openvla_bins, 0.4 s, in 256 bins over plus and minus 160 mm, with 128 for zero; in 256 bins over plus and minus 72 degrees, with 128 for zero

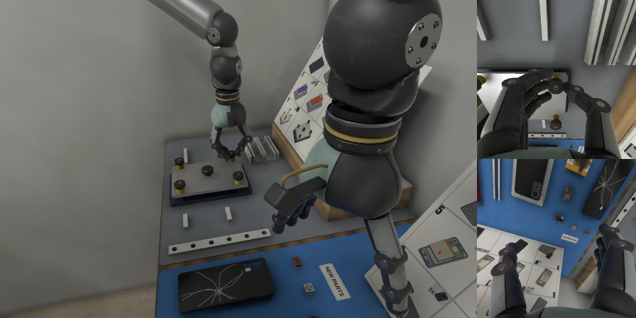R 113 107 331, 5 85 53, -57 -41 71, 126, tips 0 -75 145, 23 74 147, 0 74 147, -23 74 147. L -20 -21 792, 4 85 53, 99 -10 8, 21, tips 0 19 145, 23 -14 145, 0 -20 147, -23 -14 145. Base. Camera 464, -5 -85 -53

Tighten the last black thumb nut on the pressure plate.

128 128 128 128 128 128 255 128 128 128 128 128 128 128 128 128 128 128 128 128 128 129 132 205 175 12 128 128 128 128 128 128 128 128 128 128 128 128 128 128 128
